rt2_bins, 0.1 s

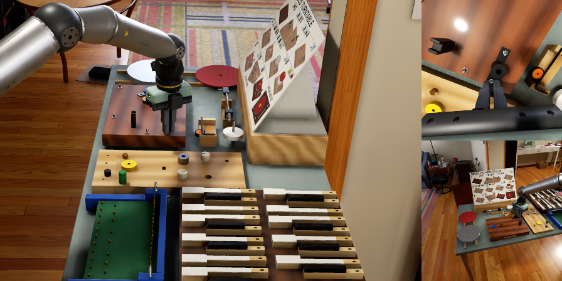R 523 479 827, 0 0 -100, 87 49 0, 6. Base. Camera 544 -995 1673, 5 86 -51, 100 -3 5

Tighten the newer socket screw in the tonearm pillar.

0 127 128 128 128 128 83 255 128 128 128
